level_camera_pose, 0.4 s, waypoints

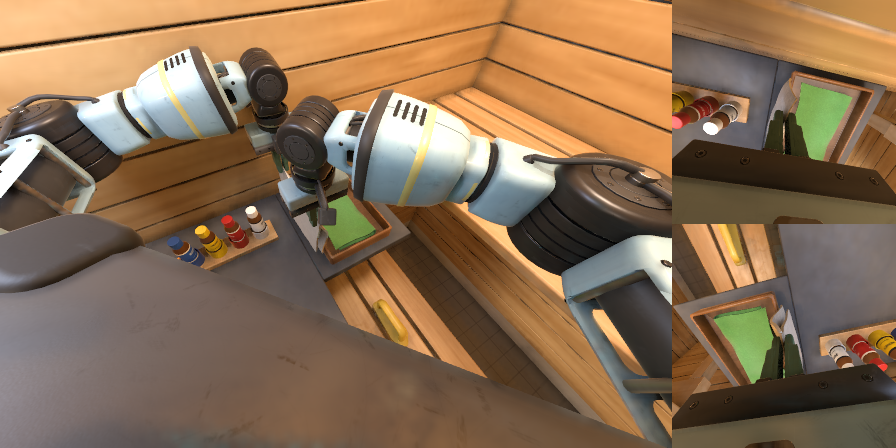R -41 378 283, -4 100 8, -87 0 -49, 5. L -136 378 450, -4 100 7, 87 0 49, 5. Base. Head 20 54. Camera 1336, 0 81 58, 100 0 0
R490595321496600508413500451005 L466594363496600507587500549005 B500500500 E500500

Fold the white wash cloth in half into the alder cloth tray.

R493600322496600507413500451000 L469600364496600507587500549004
